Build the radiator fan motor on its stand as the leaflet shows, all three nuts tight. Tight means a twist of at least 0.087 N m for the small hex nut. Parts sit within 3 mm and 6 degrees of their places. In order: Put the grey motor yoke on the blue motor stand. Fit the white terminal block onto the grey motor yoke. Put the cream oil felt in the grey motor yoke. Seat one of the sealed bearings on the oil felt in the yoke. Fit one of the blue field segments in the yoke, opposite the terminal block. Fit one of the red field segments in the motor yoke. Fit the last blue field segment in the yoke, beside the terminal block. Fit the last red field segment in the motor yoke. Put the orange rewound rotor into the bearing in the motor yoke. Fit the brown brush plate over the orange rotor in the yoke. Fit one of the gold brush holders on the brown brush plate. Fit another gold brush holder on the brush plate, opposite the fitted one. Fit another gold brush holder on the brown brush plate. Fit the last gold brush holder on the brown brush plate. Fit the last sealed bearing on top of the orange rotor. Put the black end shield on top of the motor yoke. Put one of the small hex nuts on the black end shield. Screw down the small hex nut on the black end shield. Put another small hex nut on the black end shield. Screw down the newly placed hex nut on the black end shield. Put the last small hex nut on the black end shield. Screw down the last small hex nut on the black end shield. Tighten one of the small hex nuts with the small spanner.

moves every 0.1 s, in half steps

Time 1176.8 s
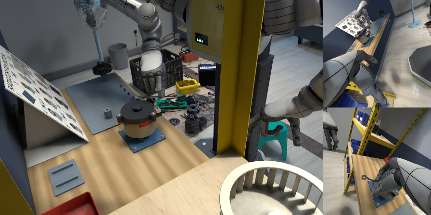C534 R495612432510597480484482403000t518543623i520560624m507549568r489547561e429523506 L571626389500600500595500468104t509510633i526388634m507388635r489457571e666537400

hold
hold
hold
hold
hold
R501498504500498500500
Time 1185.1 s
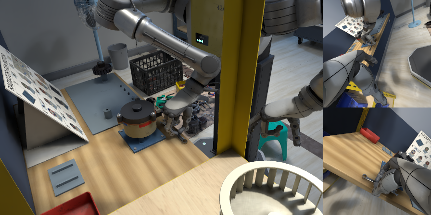C534 R505638414491599493412489454000t518543623i520560624m507549568r489547561e465547457 L571626389500600500595500468104t509510633i526388634m507388635r489457571e666537400

R501502504
R500502502
R500502502
R500502502
R500498502t501509496i501493497
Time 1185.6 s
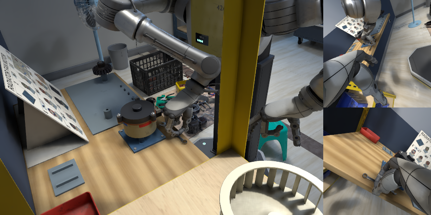C534 R505639414491599493412488454000t519545622i520556622m507549568r489547561e465547457 L571626389500600500595500468104t509510633i526388634m507388635r489457571e666537400

Rt501509496
Rt501509497
Rt501509497
Rt501509497
Rt501509496
R499498502t501509496
R503486503t500505497i500496498m500499502r500499501
R507470504t499496499i499504500m500499507r500498505
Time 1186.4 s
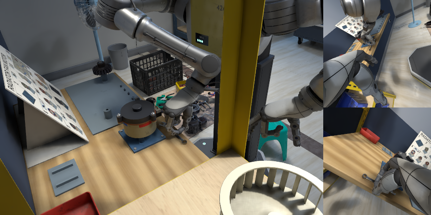C534 R506637414491599493412489454000t519545622i520557622m507548569r489546561e465546457 L571626389500600501595500468104t509510633i526388634m507388635r489457571e666537400

R516464506t498490500i498509501m499499508r500497510
R522466507t498490501i498509502
R525468508i499506501
R523468511501502498500m500500502r500500502
R518468514503502495500i500501500m500500502
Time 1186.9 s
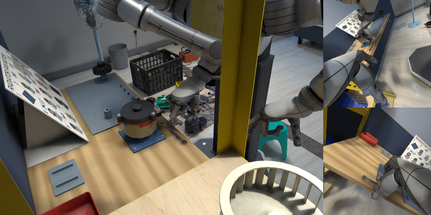C534 R512628416492599494412490455006t517535622i518566624m507547577r489543571e468541456 L571626389500600501595500468104t509510633i526388634m507388635r489457571e666537400

R513466517504504493500m500500502
R509466520506504492500m500500502
R508468523506504492500m500500502
R508468525506504492500m500500502
R506468525506504492500e491476513
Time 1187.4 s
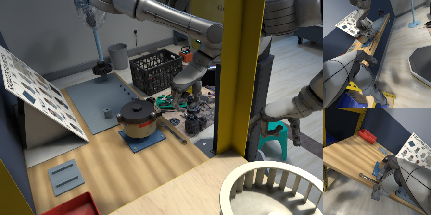C534 R514619422499600499409499458006t517535623i518567624m507547580r489543571e465536459 L571626389500600501595500468104t509510633i526388634m507388635r489457571e666537400

R504480517505502495500e498478509
hold
hold
hold
hold
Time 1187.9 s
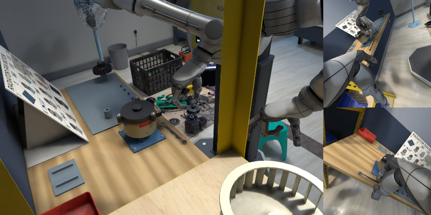C534 R515618423500600501409501458006t517535623i518567624m507547580r489543571e465533460 L571626389500600500595500468104t509510633i526388634m507388635r489457571e666537400

R500486508500502500500t500499500i500501500
R502474516500504500500t499495500i499504500
R503466520500506500500t499492500i499507500e508464508
R501464522500506500500t498490500i498510500e513448511
R498464523500506500500t498489500i498511500e505456513
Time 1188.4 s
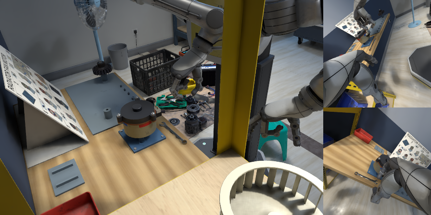C534 R515610427500600501407501462020t516526623i517576624m507547580r489543571e466525462 L571626389500600501595500468104t509510633i526388634m507388635r489457571e666537400

R492464527500508500500t498489502i499511502
R488468528500508500500t498489505i500511505
R486472528500508500500t497486508i500511508
R485476531500508500500t497489509i500510509e495470522
R483478531502506500500t498490506e502456526
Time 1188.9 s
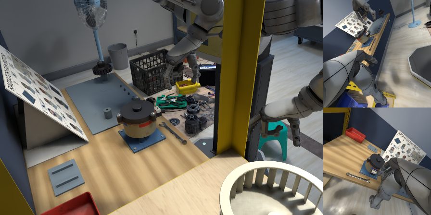C534 R511603434501600500405501469048t512507632i516594634m507547580r489543571e464518468 L571626389500600501595500468104t509510633i526388634m507388635r489457571e666537400

R481478532502506500500t498489503i500509503e494464526
R477480533500506502500t498490501i500511501
R475484533500506502500t498490500i500513500
R477486533500506500500t499492499i500510498
R476488535502506500500t499494499
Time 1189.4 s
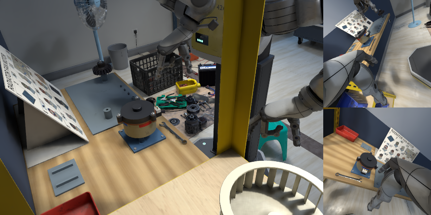C534 R505598443501600500403501474069t509493634i516609635m507547580r489543571e459511475 L571626389500600501595500468104t509510633i526388634m507388635r489457571e666537400

R476490535502506500500
R475494531500506500500
R478496526
R487498516
hold
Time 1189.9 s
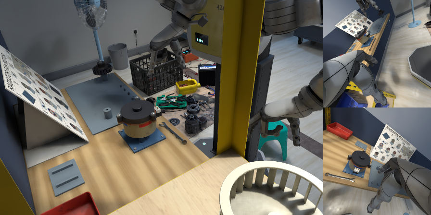C534 R500597449501600500403501477071t509490633i516607636m507547580r489543571e454510481 L571626389500600500595500468104t509510633i526388634m507388635r489457571e666537400

hold
hold
hold
hold
hold
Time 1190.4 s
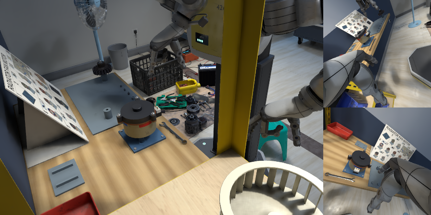C534 R500597448501600501403501477071t509490633i516607636m507547580r489543571e454510481 L571626389500600500595500468104t509510633i526388634m507388635r489457571e666537400

hold
hold
hold
hold
hold
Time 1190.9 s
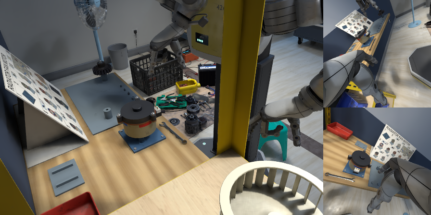C534 R500597448501600501403501477071t509490633i516607636m507547580r489543571e454510481 L571626389500600500595500468104t509510633i526388634m507388635r489457571e666537400

done
